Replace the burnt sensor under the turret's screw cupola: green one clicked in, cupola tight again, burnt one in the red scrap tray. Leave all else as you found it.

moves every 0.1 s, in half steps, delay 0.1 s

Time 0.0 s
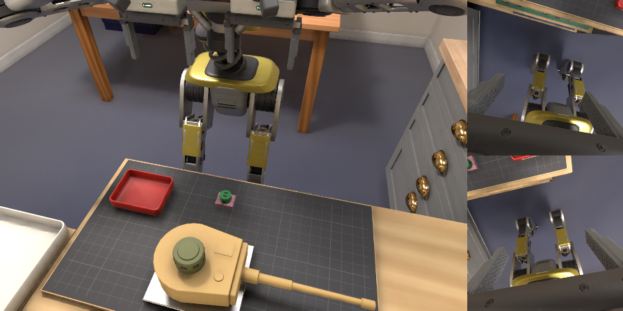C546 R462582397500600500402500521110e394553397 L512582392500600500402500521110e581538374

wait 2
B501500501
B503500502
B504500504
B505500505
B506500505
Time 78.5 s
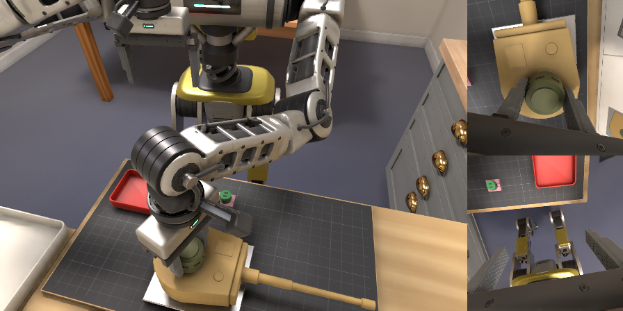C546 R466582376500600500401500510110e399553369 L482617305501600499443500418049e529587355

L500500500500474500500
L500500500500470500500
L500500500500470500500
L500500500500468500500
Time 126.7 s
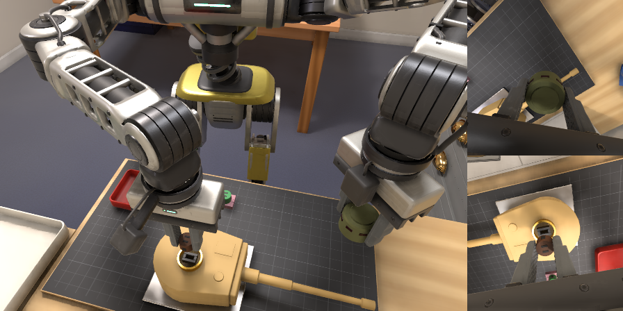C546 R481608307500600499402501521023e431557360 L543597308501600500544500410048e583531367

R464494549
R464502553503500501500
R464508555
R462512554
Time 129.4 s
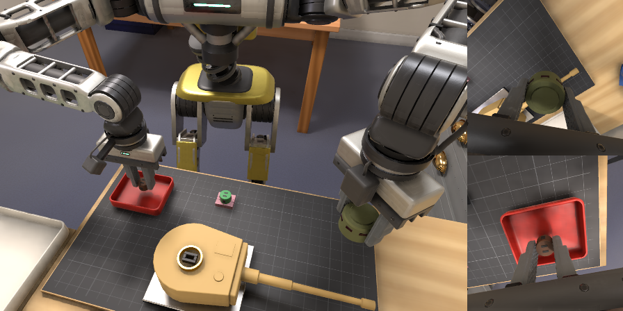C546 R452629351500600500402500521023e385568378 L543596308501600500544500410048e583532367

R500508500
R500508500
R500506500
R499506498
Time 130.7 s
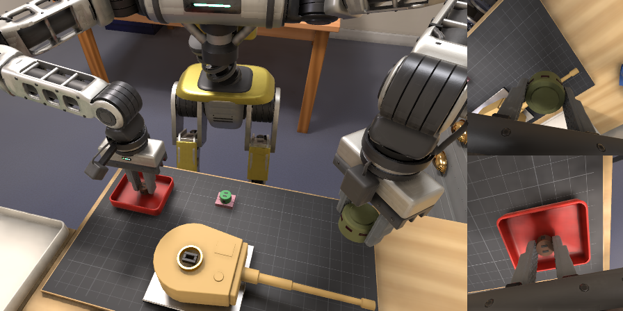C546 R452632351500600500402500521023e385570378 L543596308501600500544500410048e583532367

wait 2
R499500498500500500524
hold
R500500500
hold
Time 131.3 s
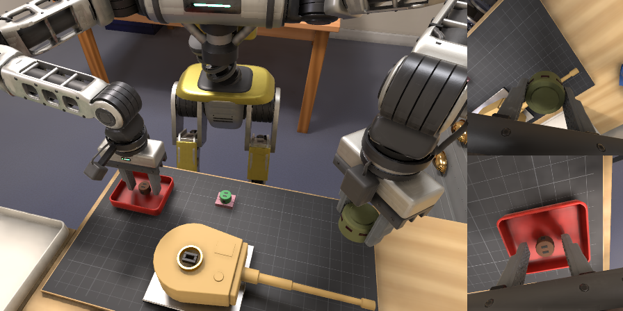C546 R452632351500600500402500521047e385570378 L543596308501600500544500410048e583532367

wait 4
R498496501
R499490503
R498482501
R500474500
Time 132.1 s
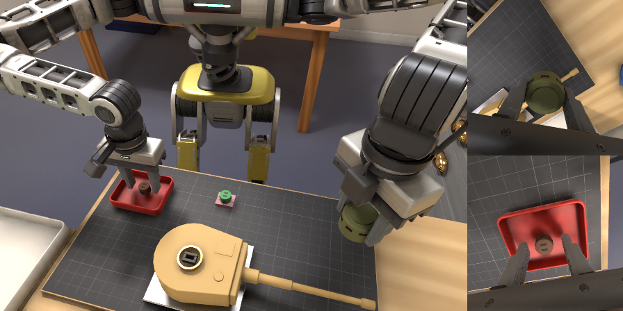C546 R452631351500600500402500521047e385569378 L543596308501600500544500410048e583532367

R504470499
R508470499
R525472498
R544476497
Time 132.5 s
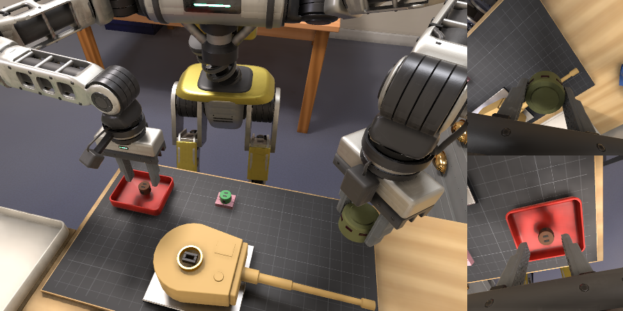C546 R452625351500600500402500521047e385567378 L543596308501600500544500410048e583532367

R554484496
R557494493
R556500491
R558502490
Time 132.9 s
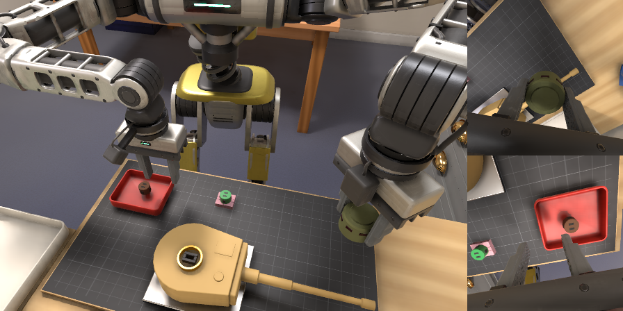C546 R463622350500600500402500521047e394566371 L543596308501600500544500410048e583532367

R557502493
R557500493
R557500493
R557502493
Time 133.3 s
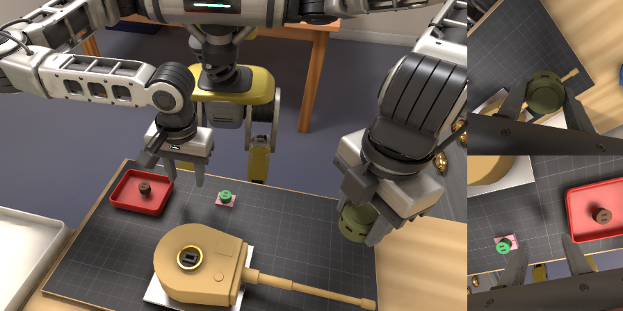C546 R477622348500600500402500521047e406566365 L543596308501600500544500410048e583532367

R554502491
R550502493
R549508493
R545516495
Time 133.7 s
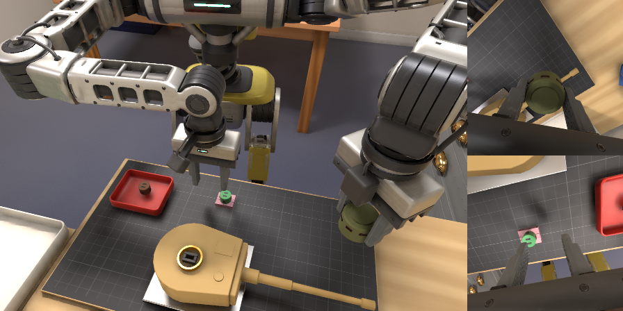C546 R487622346500600500402500521047e417567362 L543596308501600500544500410048e583532367

R531526497
R516534498
R508532497
R503526497
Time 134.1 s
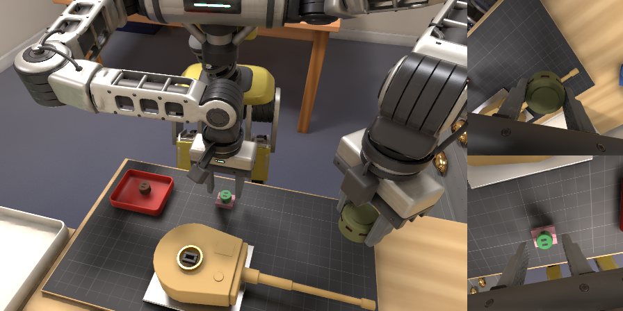C546 R495628345500600500402500521047e424569361 L543596308501600500544500410048e583532367

R500518500
R500510500
R500504500
hold
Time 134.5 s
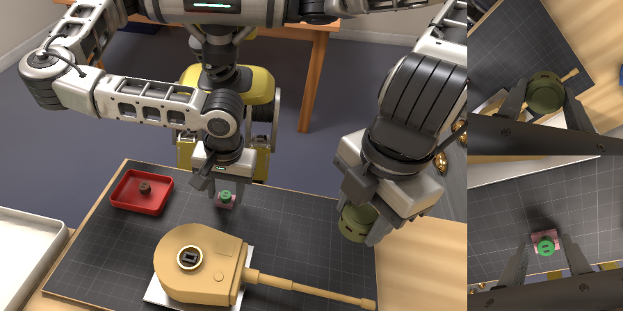C546 R495632345500600500402500521047e425571361 L543596308501600500544500410048e583532367

hold
R501504502500500500490
R501506502500500500484
R499506504
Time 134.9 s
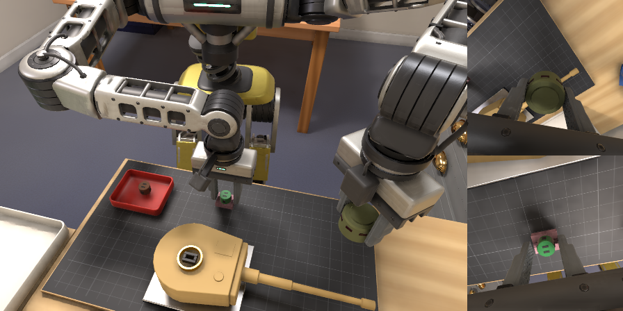C546 R495632345500600500402500521030e425572361 L543596308501600500544500410048e583532367

R499504504
hold
hold
R500500500500500500470
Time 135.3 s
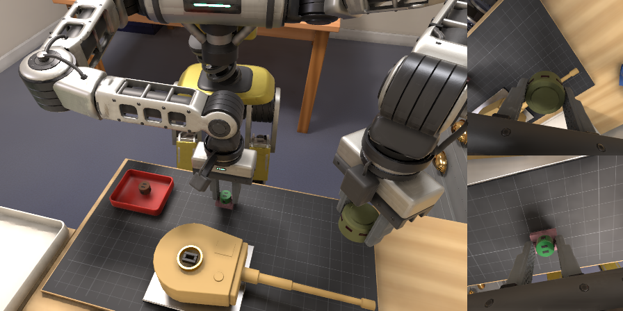C546 R495633346500600500402500521031e424572361 L543596308501600500544500410048e583532367

hold
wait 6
R500498500
R500496500
R498494501
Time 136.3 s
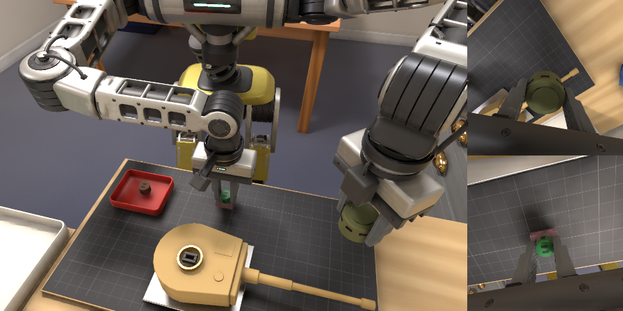C546 R495633346500600500402500521023e424572361 L543596308501600500544500410048e583532367

R498492501
R498490501
R500488500
R500486500
